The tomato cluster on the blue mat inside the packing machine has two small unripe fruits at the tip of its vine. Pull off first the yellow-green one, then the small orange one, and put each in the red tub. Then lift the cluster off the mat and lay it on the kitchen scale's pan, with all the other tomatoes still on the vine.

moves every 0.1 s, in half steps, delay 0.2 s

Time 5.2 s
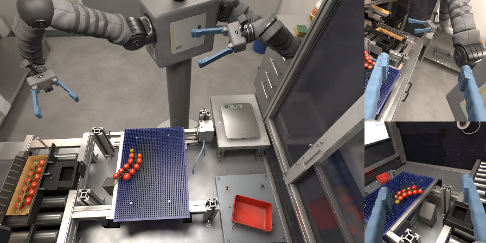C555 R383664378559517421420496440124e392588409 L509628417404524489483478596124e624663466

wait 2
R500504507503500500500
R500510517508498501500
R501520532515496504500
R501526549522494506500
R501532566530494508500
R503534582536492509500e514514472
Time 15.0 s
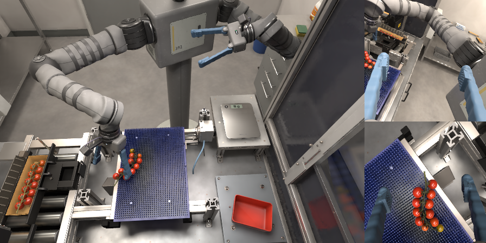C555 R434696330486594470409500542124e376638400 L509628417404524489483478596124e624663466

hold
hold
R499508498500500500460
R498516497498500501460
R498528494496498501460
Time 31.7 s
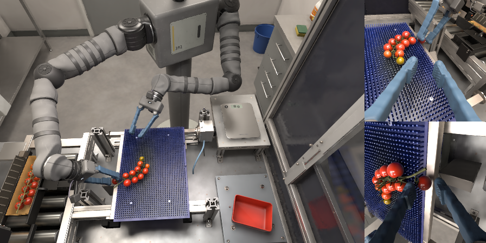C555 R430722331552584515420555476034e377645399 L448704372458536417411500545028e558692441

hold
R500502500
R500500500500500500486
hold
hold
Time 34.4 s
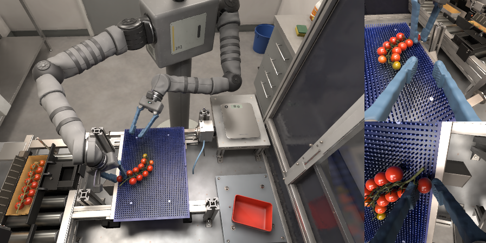C555 R435719332518598505406519472024e378641398 L448704372458536417411500546028e558692441

hold
hold
hold
hold
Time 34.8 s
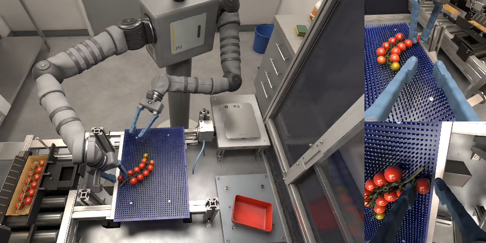C555 R435719332519598506406520472032e378641398 L448704372458536417411500546028e558692441

R502500499
R500492500
R500480500
R500466500498502501500
R499458498498504501500
R502462496495514504500
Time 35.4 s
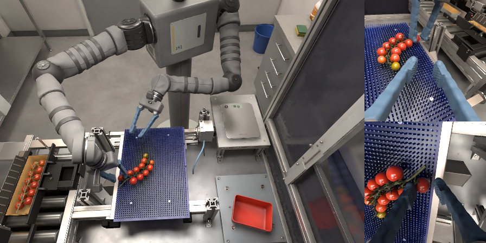C555 R435716332518598506406519472033e378640398 L448704372458536417411500546028e558692441

R503472493493524507500
R504482492490534510500
R504488492488538511500
R503492490488542511500
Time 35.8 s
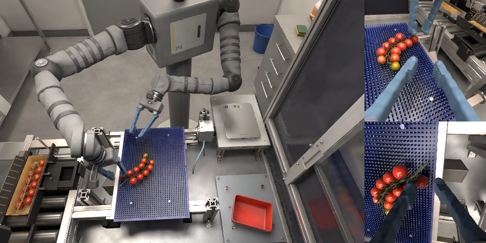C555 R436711331515599500403515483033e377639399 L448704372458536417411500546028e558692441

R503494490487544512500
R505496489487546512500
R506498491485546513500
R505498489485548513500
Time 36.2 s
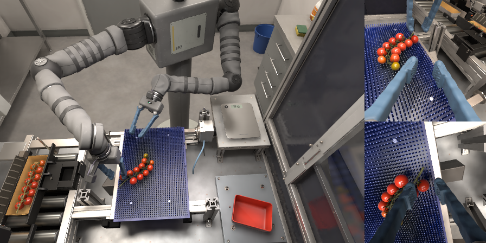C555 R436710329507599489401508507033e377639399 L449704372458536417411500546028e558692441

R503498490485548513500e512490486
R503498490485550513500e517488483
R503498490483550515500
R504500492483550515500
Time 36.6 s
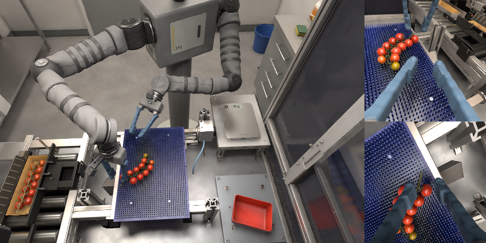C555 R437709328495598480406502534033e379638397 L448704372458536417411500545028e558692441

R504500492485550513500
R504500492485548513500
R503498490485548513500
R503498493487540512500
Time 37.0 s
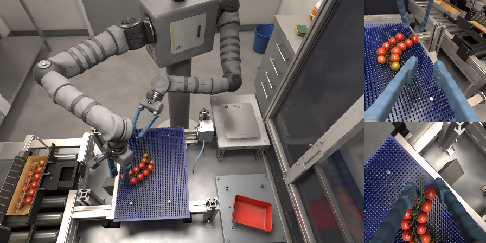C555 R437709326481595475420500560033e384637393 L448704372458536417411500545028e557692441

R504498495490532510500
R503500498494520505500
hold
R500500500
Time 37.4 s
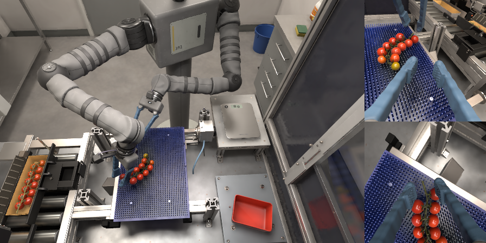C555 R438709325470592474434500575033e389636388 L448704372458536417411500545028e557692441

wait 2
R499502498500496500480
R498504497502490499500
R496508495503484498500
R497512492505480496500
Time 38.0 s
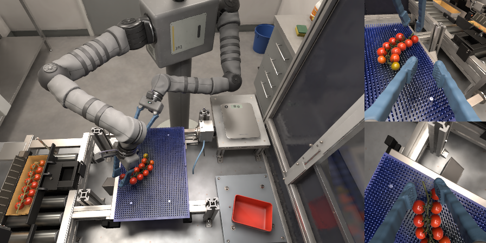C555 R438709325470591473435500576033e389636389 L448704372458536417411500546028e558692441

R496514491505480496500
R496514491505478496500
R497514492505480496500
R496516495505482496500
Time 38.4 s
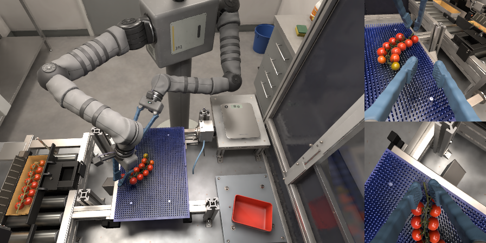C555 R437711324474593473427500568013e387637390 L449704372458536417411500546028e558692441

R498520497503486498500
R498524497
R500526500500494497500
R500526500
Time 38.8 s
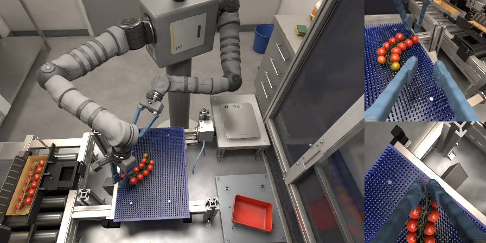C555 R437714323478594473420499560013e385639391 L448704372458536417411500546028e558692441

R501524502
R501520502500500500500
hold
hold
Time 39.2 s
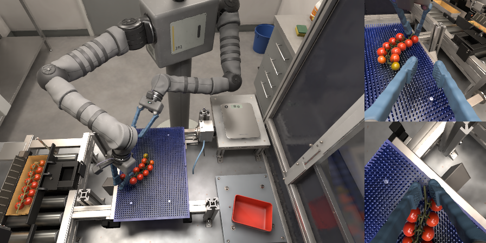C555 R437719323480594473419500559013e385640391 L448704372458536417411500546028e558692441

hold
R500500500500500500487
hold
hold
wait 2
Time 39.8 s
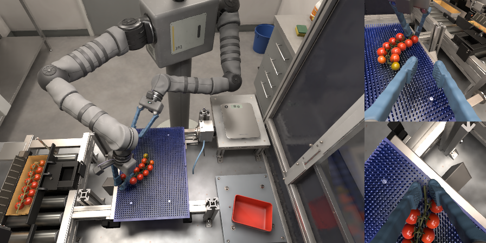C555 R437719323480594472419500559013e385640391 L448704372458536417411500546028e558692441

hold
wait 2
L505504489503498500503
L512510476504492499503
L521516460508488497503
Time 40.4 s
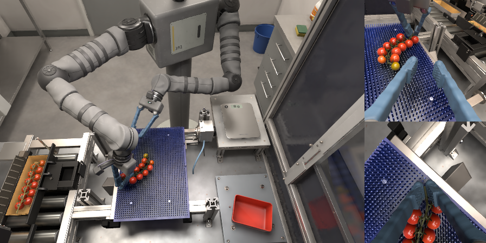C555 R437719323480594472419500559003e385640391 L448704372458536417411500545028e558692441

L528520450509484496503
L532524442512480496503
L532526442512480496496
L529526444512480496500
